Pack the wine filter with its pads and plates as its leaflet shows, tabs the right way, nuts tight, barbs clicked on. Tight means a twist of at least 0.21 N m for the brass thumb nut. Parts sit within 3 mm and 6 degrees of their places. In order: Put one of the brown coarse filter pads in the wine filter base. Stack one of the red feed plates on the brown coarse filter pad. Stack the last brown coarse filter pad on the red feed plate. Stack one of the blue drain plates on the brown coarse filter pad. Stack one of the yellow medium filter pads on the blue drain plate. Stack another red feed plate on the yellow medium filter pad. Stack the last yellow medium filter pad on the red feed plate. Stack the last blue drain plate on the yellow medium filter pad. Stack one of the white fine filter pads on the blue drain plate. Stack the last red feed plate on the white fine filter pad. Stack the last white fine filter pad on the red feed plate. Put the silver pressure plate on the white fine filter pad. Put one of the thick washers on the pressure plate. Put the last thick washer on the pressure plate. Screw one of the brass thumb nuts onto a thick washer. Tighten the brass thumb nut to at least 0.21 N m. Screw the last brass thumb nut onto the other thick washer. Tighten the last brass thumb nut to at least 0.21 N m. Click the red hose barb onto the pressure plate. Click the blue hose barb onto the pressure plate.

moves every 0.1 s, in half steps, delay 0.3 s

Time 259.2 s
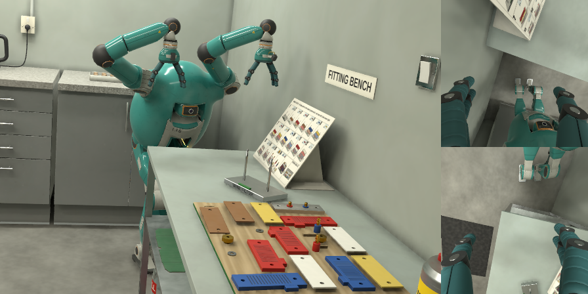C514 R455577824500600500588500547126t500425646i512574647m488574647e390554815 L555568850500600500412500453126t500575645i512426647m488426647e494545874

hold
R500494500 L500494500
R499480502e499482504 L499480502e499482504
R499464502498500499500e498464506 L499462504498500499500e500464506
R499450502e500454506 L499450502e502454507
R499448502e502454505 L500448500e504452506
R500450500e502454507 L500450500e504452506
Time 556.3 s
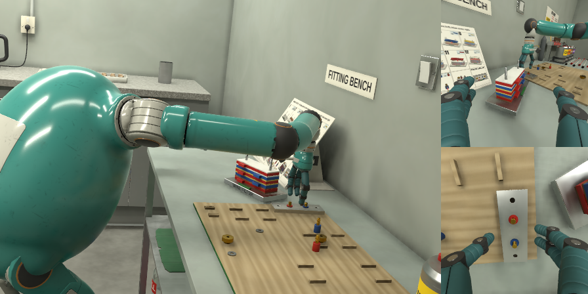C514 R575630655499600500486500599067t500457646i512541647m488542647e546573587 L510612722583509446445500416126t500575645i512426647m488426647e391583741

R500512500502502501500
R500510500
R500508500500500500500
R500510500
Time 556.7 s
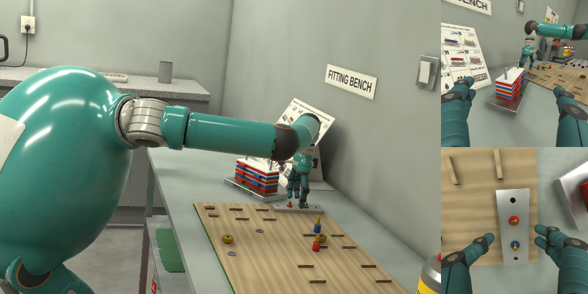C514 R575632655500600500486500599067t500457646i512541647m488542647e546574586 L510612722583509446445500416126t500575645i512426647m488426647e391583741

R500512500
R500512500
R500508500
R500506500
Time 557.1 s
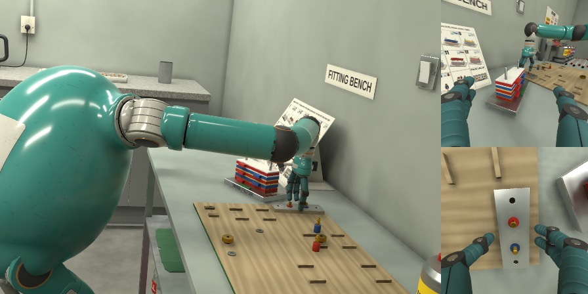C514 R575635655500600500486500599067t500457646i512541647m488542647e546575586 L510612722583509446445500416126t500575645i512426647m488426647e391583741

R499506502
R497506501
hold
R500502500
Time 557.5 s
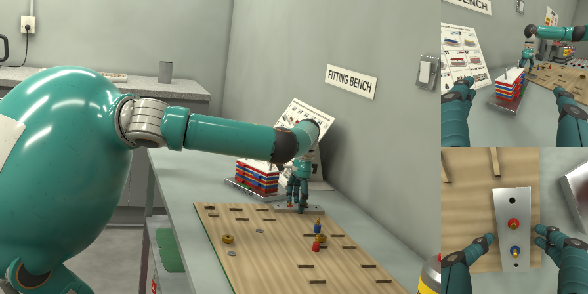C514 R575636655500600500486500599067t500457646i512541647m488542647e546576586 L510612722583509446445500416126t500575645i512426647m488426647e391583741

R500502500
hold
R500502500
R500502500
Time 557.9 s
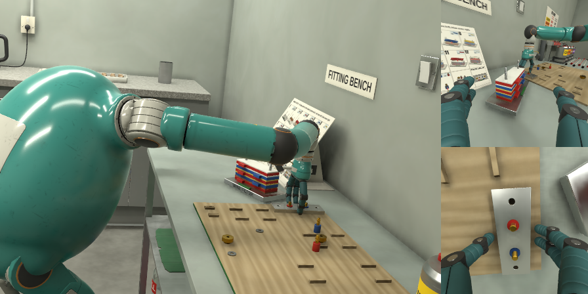C514 R575637655500600500486500599067t500457646i512541647m488542647e546576586 L510612722583509446445500416126t500575645i512426647m488426647e391583741

R500504500
hold
R500504500i500501500
R500500500
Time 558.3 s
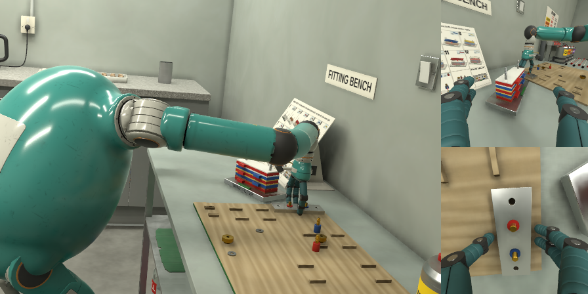C514 R575638655500600500486500599067t500457646i512541647m488542647e546577586 L510612722583509446445500416126t500575645i512426647m488426647e391583741

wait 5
Rt500505500i500495500m500495500
hold
Rt500505500i500495500m500495500
Rt500505500i500495500m500495500
Rt500505500i500495500m500495500
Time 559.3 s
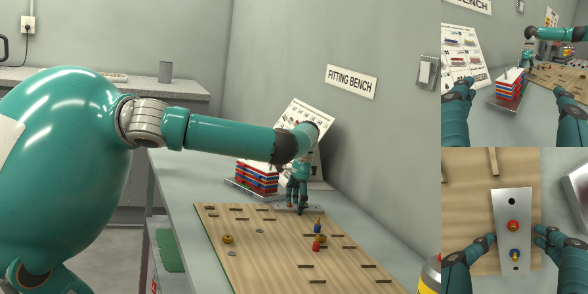C514 R575638655500600500486500599065t500458646i512541647m488541647e546577586 L510612722583509446445500416126t500575645i512426647m488426647e391583741

Rt500500499i500495500m500495500
Rt500499500i500495500m500499500
Rt500505500i500498500m500498500
Rt500511499i500495499m500495499
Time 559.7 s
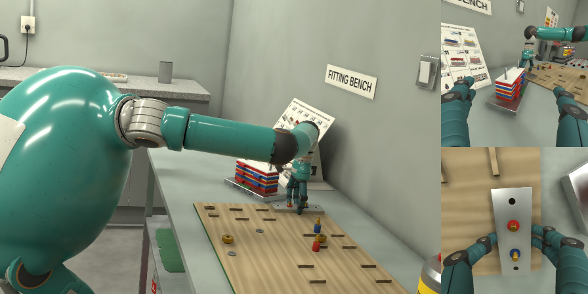C514 R575638655500600500486500599054t500463645i512534647m488534647e546577586 L510612722583509446445500416126t500575645i512426647m488426647e391583741

Rt500515497i500492498m500491498
Ri500491498
Ri500490498m500490498
R500500500t500513497
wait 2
R500498500
R500496500
R500494500
R500490500
R500486500
R500484500
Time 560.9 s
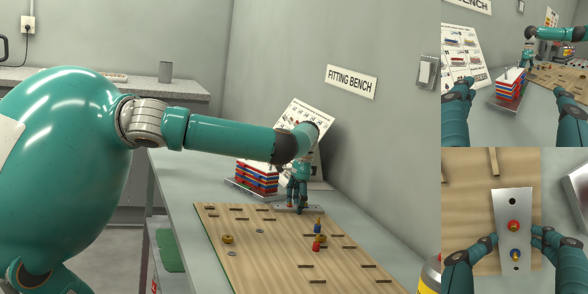C514 R575638655500600500486500599051t500465645i512533646m488533646e546577586 L510612722583509446445500416126t500575645i512426647m488426647e391583741

R500484500
R500486500
hold
hold
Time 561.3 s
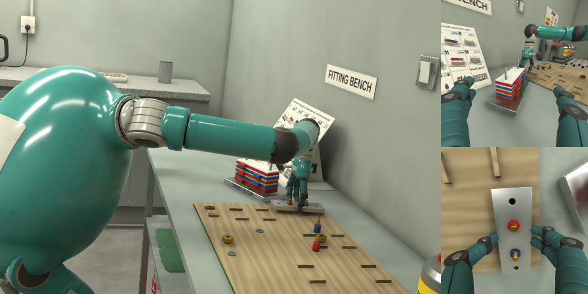C514 R575636655500600500486500599051t500465645i512533646m488533646e546576586 L510612722583509446445500416126t500575645i512426647m488426647e391583741

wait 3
R500494500
R500490500500502500500
R500484500500504500500
R500482500500506500500
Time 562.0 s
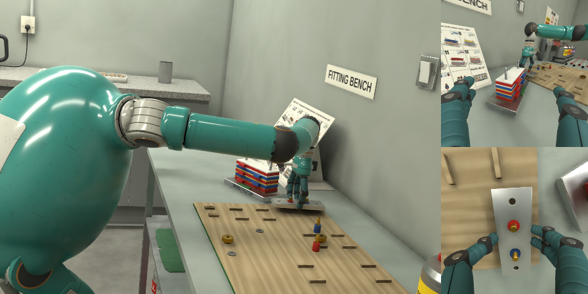C514 R575634655500600500486500599051t500465645i512533646m488533646e546575586 L510612722583509446445500416126t500575645i512426647m488426647e391583741

R499478502501506498500
R499474502500506500500
R499472502500506500500
R499474502500508500500
